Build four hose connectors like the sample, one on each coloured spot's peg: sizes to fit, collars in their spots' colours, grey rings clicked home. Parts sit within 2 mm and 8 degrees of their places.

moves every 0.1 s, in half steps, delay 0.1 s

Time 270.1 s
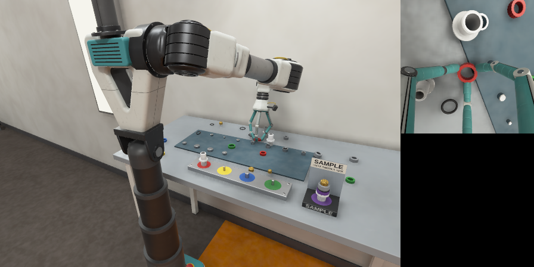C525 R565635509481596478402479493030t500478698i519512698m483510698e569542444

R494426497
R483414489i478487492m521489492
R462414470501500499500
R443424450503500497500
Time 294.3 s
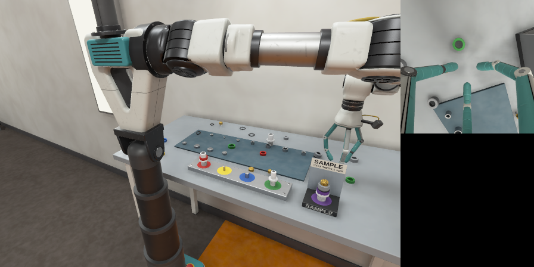C525 R622621423493600501401493490040t500474699i523513699m477513700e582515356

R535530480
R522524488
R510514493500502497500
hold
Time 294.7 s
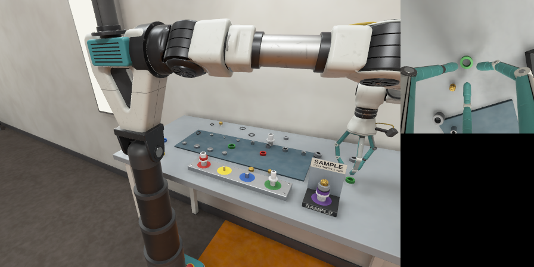C525 R629626419494600501401494490040t500474699i523513699m477513700e582517358

hold
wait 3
R497498500
R496496499
hold
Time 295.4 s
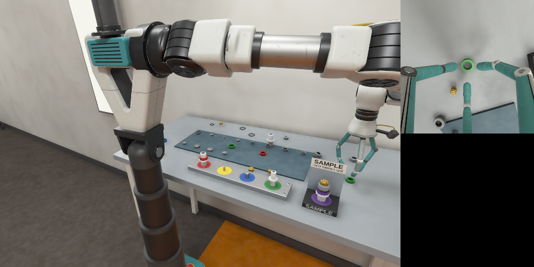C525 R630627419495600501401495491040t500474699i523513699m477513700e582517358

hold
R497498500
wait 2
R497504500
R500510500
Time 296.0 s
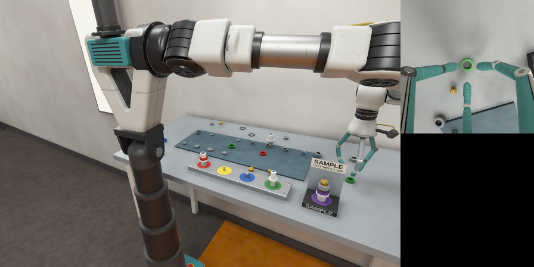C525 R630627419495600501401495491040t500474699i523513699m477513700e582517358

R500518500
R501526499
R499536499
R497542497
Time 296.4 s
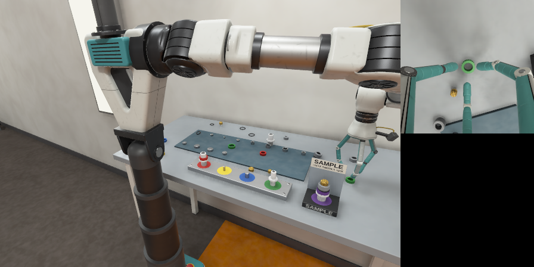C525 R630630419495600501401495491040t500474699i523513699m477513700e582518359

R496540499
R497534497
R497524500
R497518500
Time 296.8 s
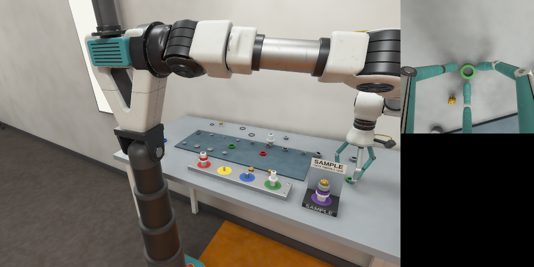C525 R630636419495600501401495491040t500474699i523513699m477513700e583520361

hold
hold
hold
Rt500502500i498499500m502499500
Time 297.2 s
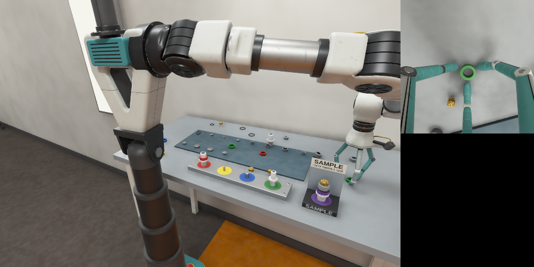C525 R630637419495600501401495491039t500474699i523513699m478513699e583521362

Rt500504500i496498500m504498500
hold
Rt500504500i497498500
Rt500504500i497498500m503498500
Rt500504500i497498500m503498500
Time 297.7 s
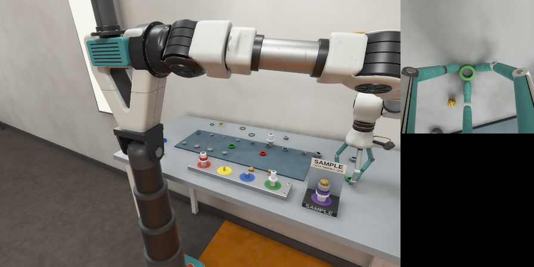C525 R630637419495600501401495491032t500478699i519511699m481512699e583521362

Rt500504500i497498500m503498500
Rt500506498i493496498m506496498
Rt500516495i481489493m519488493
Rt500524490i470482486m531482486
Rt500523491i471483487m529483487
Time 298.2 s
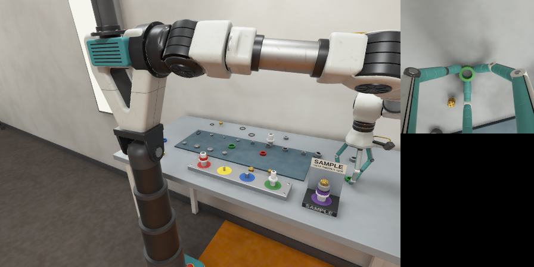C525 R630637419495600501401495491024t500482698i516509698m484510698e583521362

R499502499t500521492i474484488m527484488
R499494499i473483488
R499482499t500521493m528483488
R499462499i472482487m529483487
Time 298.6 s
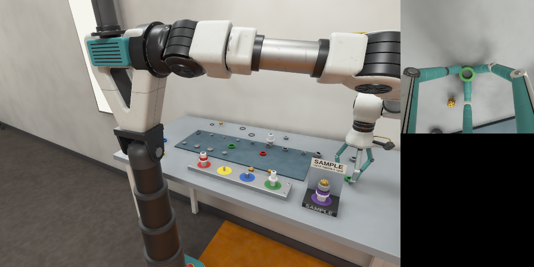C525 R630637419495600501401495491023t500482698i515510698m484510698e583521362

R494444500
R476430508
R454424517m527483488
R428432534
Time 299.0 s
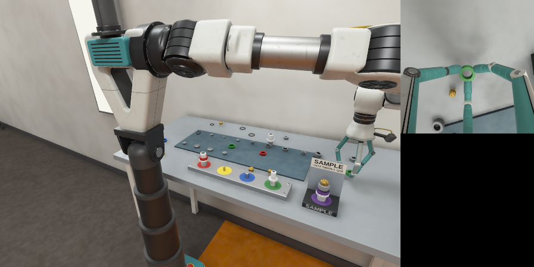C525 R629629420495600501401495491023t500482698i515510698m485510698e582518359

R408448543
R393464554i473483488
R386472556
R385474557
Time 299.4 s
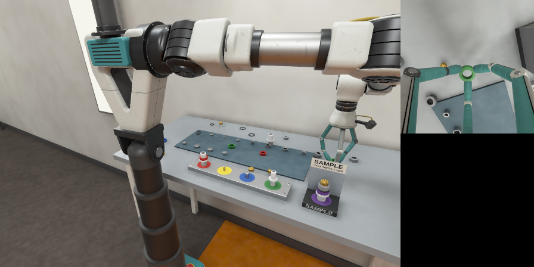C525 R615621427495600501401496491023t500482698i515510698m485510698e581514356

R385474557
R385474557
R385474552
R382476533
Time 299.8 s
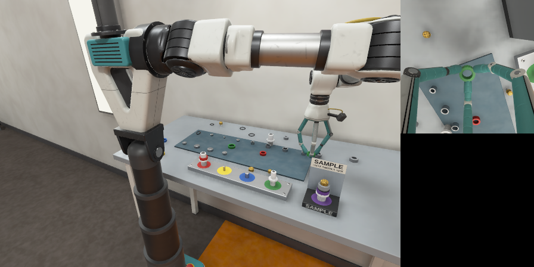C525 R597617436495600501401496491023t500482698i515510698m485510698e582515357

R380480506
R387486469
R395490436
R404492415t500520494m526482488
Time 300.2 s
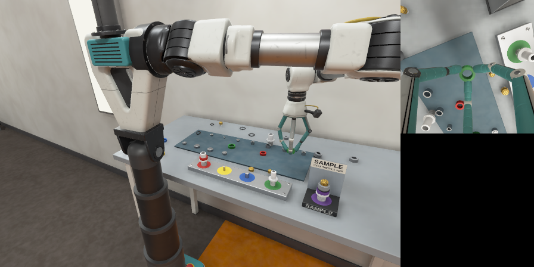C525 R580614438496600501401496491023t500482698i515510698m485510698e582515357

R413494406
R420496404e460452428
R428500410i475484488m526484488
R440508426t500520493i476484489m526484489
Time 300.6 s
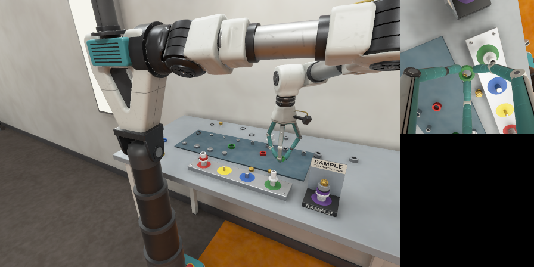C525 R565613422496600501401496491023t500481698i515509698m484509698e577507347

R454516444m525485489
R470520467
R484520482
hold
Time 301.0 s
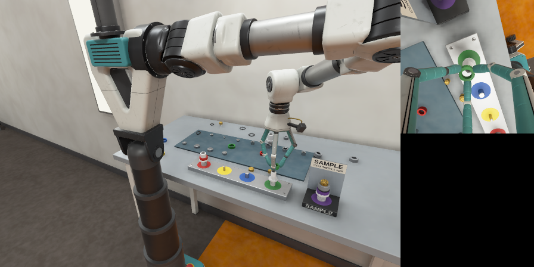C525 R558615414495600501401495491023t500481698i515509698m484509698e572503340

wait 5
R501502499
hold
R501502499
hold
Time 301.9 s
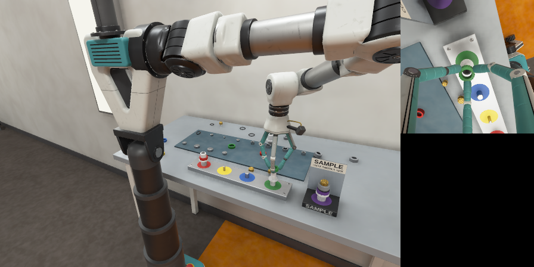C525 R557616413495600501401495491023t500481698i515509698m484509698e572503340

hold
R499502499
R499504499
R499508499
R499510499
R499510499
R499512499
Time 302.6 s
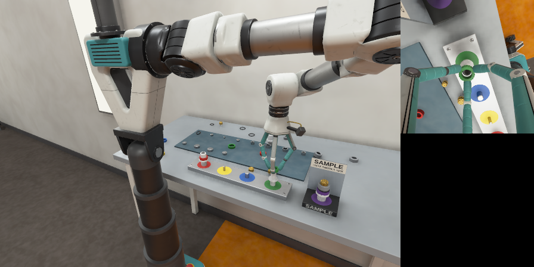C525 R557617413495600501401495491023t500481698i515509698m484509698e573503341

R499514499
R497518500
R499520499i477483489m524484489
R499522499
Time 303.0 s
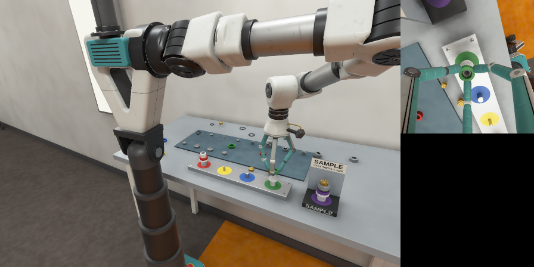C525 R557619414495600501401495491023t500481698i515509698m484509698e573504342

R499522499
R499522499
R499518499
R500514500
